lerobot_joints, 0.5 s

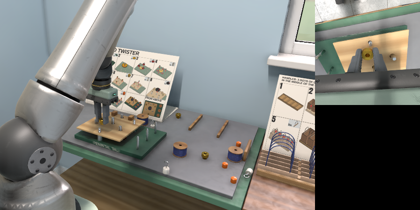R joints 16 36 48 113 -38 47 -121, 475 169 112, 1 0 -100, 10 100 0, 22. Torso joints 480. Base. Camera -250 -387 539, 84 40 -38, 44 -89 5
{"j1.pos": 16.1, "j2.pos": 36.5, "j3.pos": 47.7, "j4.pos": 113.4, "j5.pos": -37.8, "j6.pos": 46.6, "j7.pos": -121.3, "grip.pos": 20, "t1.pos": 479.6, "forward.pos": 0.0, "left.pos": 0.0, "turn_left.pos": 0.0}

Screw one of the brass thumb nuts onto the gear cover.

{"j1.pos": 15.7, "j2.pos": 38.0, "j3.pos": 48.6, "j4.pos": 113.6, "j5.pos": -39.4, "j6.pos": 46.5, "j7.pos": -124.0, "grip.pos": 0, "t1.pos": 480.2, "forward.pos": -0.1, "left.pos": 0.0, "turn_left.pos": 0.0}
